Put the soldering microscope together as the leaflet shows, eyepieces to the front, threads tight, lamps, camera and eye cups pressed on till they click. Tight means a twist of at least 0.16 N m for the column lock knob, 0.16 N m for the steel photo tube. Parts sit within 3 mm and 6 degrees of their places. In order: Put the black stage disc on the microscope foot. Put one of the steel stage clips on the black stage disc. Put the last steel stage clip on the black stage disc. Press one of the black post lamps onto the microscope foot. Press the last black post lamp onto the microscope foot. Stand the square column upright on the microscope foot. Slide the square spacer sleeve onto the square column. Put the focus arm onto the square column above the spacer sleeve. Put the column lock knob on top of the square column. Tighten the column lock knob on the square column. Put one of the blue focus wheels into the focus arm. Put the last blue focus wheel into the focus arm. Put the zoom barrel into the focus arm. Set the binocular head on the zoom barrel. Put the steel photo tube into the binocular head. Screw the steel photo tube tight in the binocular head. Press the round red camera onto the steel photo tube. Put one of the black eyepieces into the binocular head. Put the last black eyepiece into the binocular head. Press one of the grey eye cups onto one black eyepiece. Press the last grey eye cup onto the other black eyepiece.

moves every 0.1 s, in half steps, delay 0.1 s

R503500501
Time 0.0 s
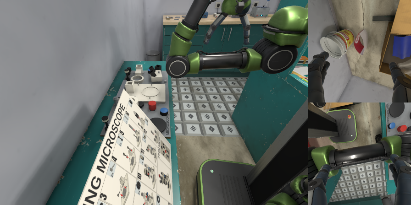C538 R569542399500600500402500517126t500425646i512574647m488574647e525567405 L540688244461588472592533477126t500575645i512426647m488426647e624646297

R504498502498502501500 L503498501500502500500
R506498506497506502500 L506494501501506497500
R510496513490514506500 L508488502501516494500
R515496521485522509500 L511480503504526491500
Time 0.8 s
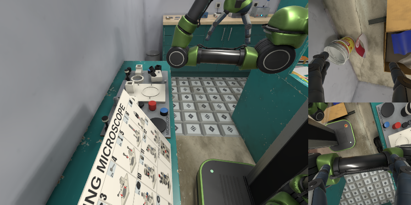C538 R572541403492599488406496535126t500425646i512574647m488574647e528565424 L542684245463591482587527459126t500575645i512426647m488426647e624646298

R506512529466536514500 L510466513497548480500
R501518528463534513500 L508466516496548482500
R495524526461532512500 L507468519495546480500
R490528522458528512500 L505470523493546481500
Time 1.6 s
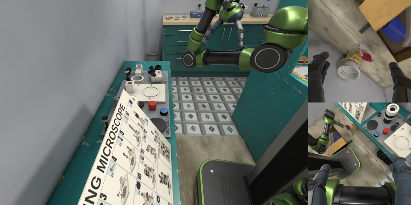C538 R569548410471584454423509563126t500425646i512574647m488574647e557584462 L544675252477597493558508419126t500575645i512426647m488426647e624646295

R472544501448510504500 L499480536492546484500
R472544496448506504500 L499482540492546484500
R472544489449504501500 L498484543492548484500
R472544484449502501500 L500488547491548482500
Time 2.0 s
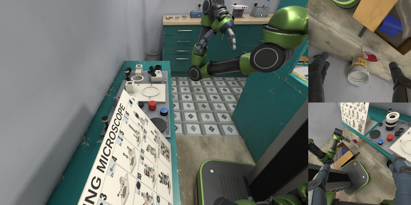C538 R564555410467567434425525562126t500425646i512574647m488574647e568605459 L544671258485599493536499407126t500575645i512426647m488426647e626646291

R470544478450502498500 L501492548492548484500
R470544474449500496500 L503494550492548484500
R470544467449500494500 L505498551492548484500
R473546463449498494500 L505500551493548485500
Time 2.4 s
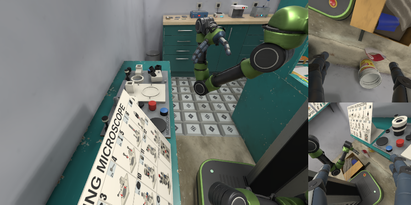C538 R559561407468546417426542553126t500425646i512574647m488574647e577624447 L544670266492599492510492401126t500575645i512426647m488426647e627646286

R472548458450498491500 L508504551493548485500
R472548454449498489500 L512508551493548485500
R474550450449498486500 L518512552495548484500
R475550447451498485500 L520518551495548484500
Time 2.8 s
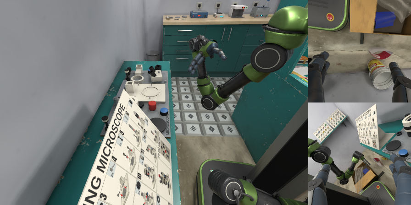C538 R555568400471523407428559537126t500425646i512574647m488574647e587639429 L545671275498599488483488402126t500575645i512426647m488426647e628645280

R477550444452498483500 L523520549495548484500
R481550442454498479500 L524522546495548484500
R483552438455500476500 L527524544494548483500
R486556436456500473500 L531526542497548483500
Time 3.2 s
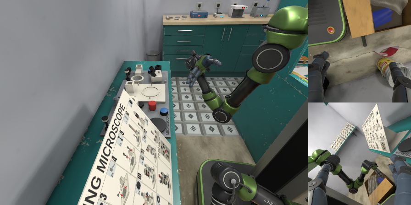C538 R551576391473500404434573518126t500425646i512574647m488574647e600647410 L549674282503599485457488411126t500575645i512426647m488426647e630644273

R490560434458500470500 L533528538497550483500
R492560433461500467500 L535530535497550483500
R495564430464500464500 L538532531495550484500
R498568428467500462500 L535532530496548486500
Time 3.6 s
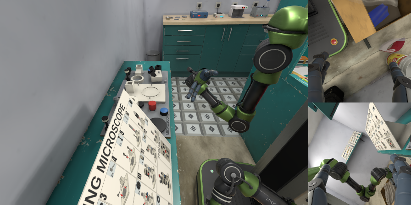C538 R549585381472482406447585500126t500425646i512574647m488574647e617650395 L554678288508598480434490426126t500575645i512426647m488426647e630642265

R503570428469502458500 L537532529499548487500
R506572426473502456500 L534530529499546487500
R510576428476504454500 L532528525500542488500
R513582429482504452500 L526526524501538490500
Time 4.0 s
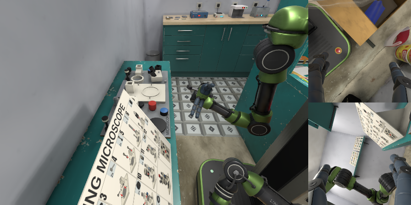C538 R549595369466473410468593484126t500425646i512574647m488574647e637648387 L560683293509597476416495446126t500575645i512426647m488426647e630640256

R518586433487504452500 L521520520500532493500
R520586436490504450500 L519516516500526493500
R519570451494502459500 L515510512501518494500
R512544469498502473500 L509506506
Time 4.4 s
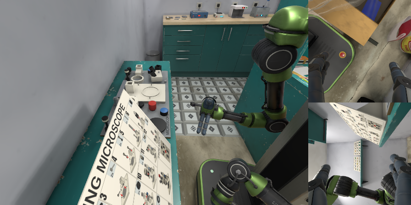C538 R551608359458476413493597477126t500425646i512574647m488574647e656642387 L563687296509596474408499461126t500575645i512426647m488426647e628638250

R506522487
L501502502500502500500
L500500500
hold
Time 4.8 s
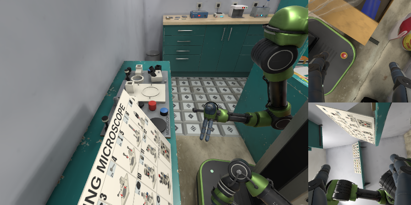C538 R552613356455479413501597476126t500425646i512574647m488574647e662639389 L564687296510596474407500464126t500575645i512426647m488426647e627638249

hold
R505518492501500490500 L501500502500502500500
R512546478500502474500
R519572470502504461500 L502502503500504500500
R521586466504506453500
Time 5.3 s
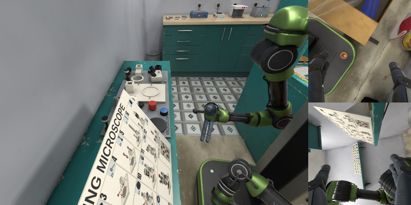C538 R552615355454481413505597477126t500425646i512574647m488574647e664638390 L564687296509596474406500465126t500575645i512426647m488426647e627638249

R523594469509508450500
R524596474511508449500
R525598483514510449500
R523598491516510450500
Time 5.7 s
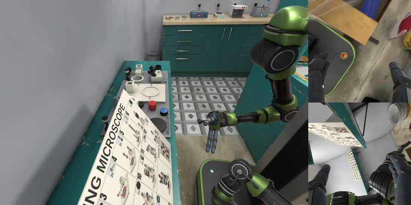C538 R555630350448497415529593479126t500425646i512574647m488574647e674632398 L564688297509596474406500466126t500575645i512426647m488426647e627638248

R518600498517512452500
R515600505520512452500
R512596512520514452500
R510594517521516454500
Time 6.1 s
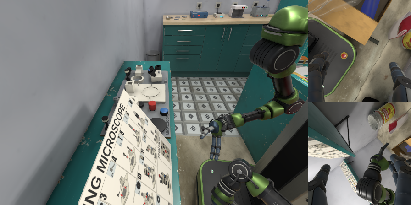C538 R558646349445518418552584484126t500425646i512574647m488574647e679626406 L564688297509596474406500466126t500575645i512426647m488426647e627638248

R506588522521518454500
R503586528522518456500
R498582534522520456500
R496576540522522459500
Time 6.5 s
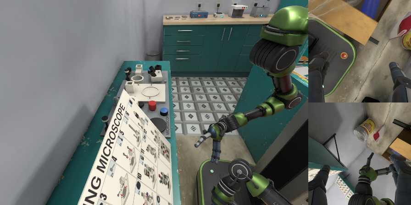C538 R560661352446541426570570487126t500425646i512574647m488574647e681624413 L564688297509596474406499466126t500575645i512426647m488426647e627638248

R494572544522526459500
R492566547523528460500
R492562552523530460500
R493558554521530461500
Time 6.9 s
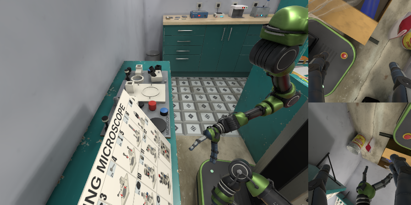C538 R559673358449560439583554485126t500425646i512574647m488574647e680624416 L564688297509596474406499466126t500575645i512426647m488426647e627638248

R493550554521532461500
R491544555522532463500
R491538555522532463500
R494534555521534466500
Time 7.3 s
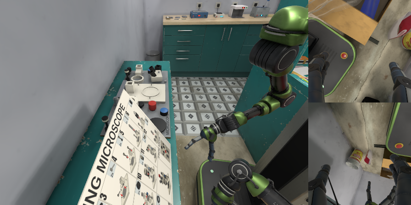C538 R558682367454577455589538475126t500425646i512574647m488574647e677626418 L564688297509596474406499466126t500575645i512426647m488426647e627638248

R497526556521534466500
R498520558521534466500
R498514558524534467500
R502510557524534467500
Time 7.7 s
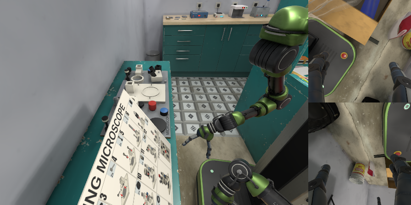C538 R557687376463588471589525462126t500425646i512574647m488574647e673629417 L564688297509596474406499466126t500575645i512426647m488426647e627638248

R504502556524534467500
R507494554526532465500
R509486553527530464500
R511480549529528463500
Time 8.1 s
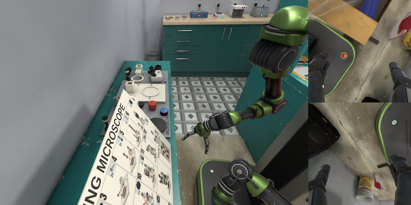C538 R558688386476597489585515449126t500425646i512574647m488574647e666635414 L564688297509596474406500466126t500575645i512426647m488426647e627638248

R514474545529524463500
R515470540529520463500
R514466534526514465500
R511464526524510467500
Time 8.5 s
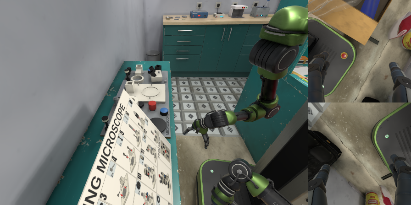C538 R560685394495600506579507439126t500425646i512574647m488574647e657640410 L564688297509596474406500466126t500575645i512426647m488426647e627638248

R509466518520506471500
R507470512518504475500
R505478509513502483500
R503484505509502488500
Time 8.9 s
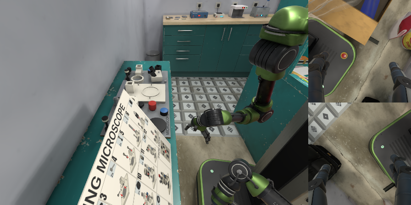C538 R563680397512598517577502436126t500425646i512574647m488574647e648645407 L564688297509596474406500466126t500575645i512426647m488426647e627638248

R502490503
R501494502504500495500
hold
hold
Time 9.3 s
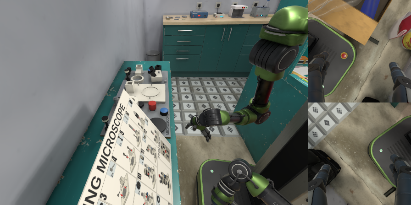C538 R563678398517596521577500436126t500425646i512574647m488574647e645646406 L564688297509596474406500466126t500575645i512426647m488426647e627638248

R500500500500500500500
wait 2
R500498500 L500498500
R501494502e500494500 L500492500e501494502
R501486502e500486500 L500484500e501486502
R500476500e500476500 L502476499e501476502
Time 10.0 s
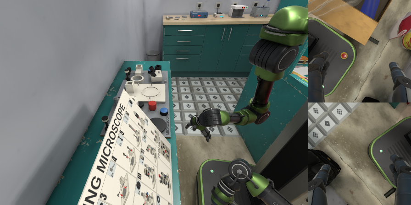C538 R563677398518596521577500436126t500425646i512574647m488574647e644646406 L564687297509596474406500466126t500575645i512426647m488426647e627637248

R500468500e500466500 L502468499e501468502
R500460500e500458500 L502460499e501458502
R500452500e500450500 L500452500e501452502
R500444500e500446500 L500444500e501446502
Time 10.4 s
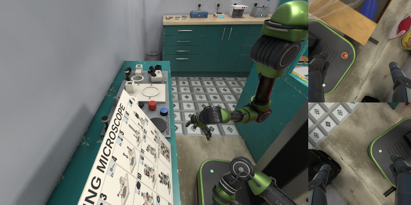C538 R563673398518596521577500436126t500425646i512574647m488574647e644641406 L564683297509596474406500466126t500575645i512426647m488426647e627633248

R500436500e497444499 L500436500e501444502
R500430500e497444499 L501430502e499444503
R500434500e499444498 L501436502e501444502
R500438500e500444500 L500438500e501444502
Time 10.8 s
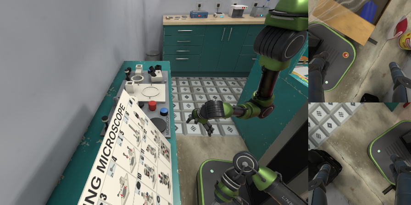C538 R563663398518596521577500436126t500425646i512574647m488574647e644633405 L564673297509596474406500466126t500575645i512426647m488426647e627624248

R503442501e500444500 L500442500e501444502
R503442501e500444500 L500442500e501444502
R502446499e500444500 L502446499e501444502
R500444500e500444500 L502444499e501444502
